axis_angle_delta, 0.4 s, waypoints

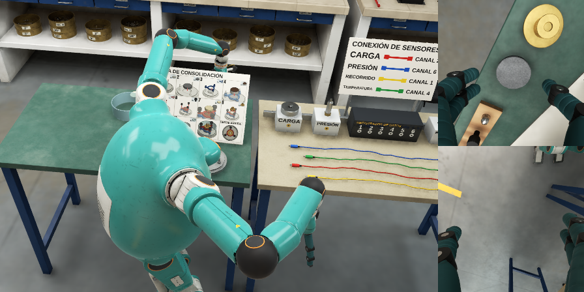R 297 -383 162, 0 0 -100, 0 100 0, 126, tips 0 -75 146, 12 74 147, -12 74 147. L 446 574 58, 0 2 -100, -1 -100 -2, 82, tips 0 50 146, 12 -49 147, -12 -49 147. Base. Camera -280 -1021 1260, 32 68 -66, 92 -39 4

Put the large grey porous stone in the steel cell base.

right position: 0.0 0.0 0.0; index: 0.0 0.0 0.0; middle: 0.0 0.0 0.0
left position: -0.5 -0.3 -4.4; gripper: 8.2; thumb: 0.0 0.0 0.0; index: 0.0 0.0 0.0; middle: 0.0 0.0 0.0
base: 0.0 0.0 0.0
